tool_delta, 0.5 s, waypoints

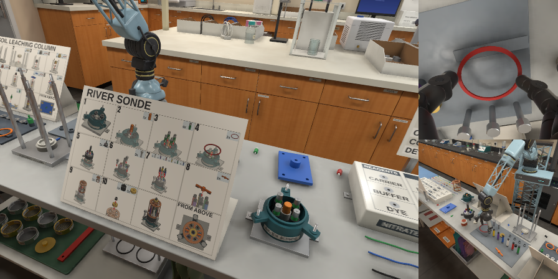R -194 422 783, 0 100 0, 81 0 -59, 88, tips 0 -58 176, 30 105 171, 0 53 178, -30 106 170. Base. Camera 480, 3 51 86, 100 -6 0

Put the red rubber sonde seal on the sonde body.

R502508429497497500485t500504500i500500500m500494500r500500500 B500500500
